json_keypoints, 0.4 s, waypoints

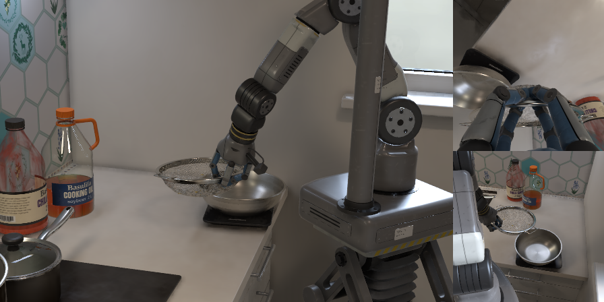R 226 295 1009, 39 7 -92, 59 75 30, 2, tips 0 -6 120, 5 0 122, 0 10 121, -9 0 121. Camera -1138 1142 1587, 81 -50 -30, -52 -85 2
{"arm": {"points": [179.3, 286.6, 1119.3, 219.3, 286.5, 1005.6, 232.2, 302.9, 1012.3], "thumb": [0.0, -5.6, 120.2], "index": [5.2, 0.0, 122.0], "middle": [0.0, 9.8, 121.3], "ring": [-8.6, 0.0, 120.8]}}

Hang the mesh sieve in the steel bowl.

{"arm": {"points": [224.9, 228.2, 1111.1, 262.8, 214.2, 997.6, 279.6, 223.0, 1003.9], "thumb": [1.0, 14.5, 105.1], "index": [-28.8, 1.0, 87.0], "middle": [3.0, -23.2, 89.7], "ring": [21.4, 1.0, 94.2]}}
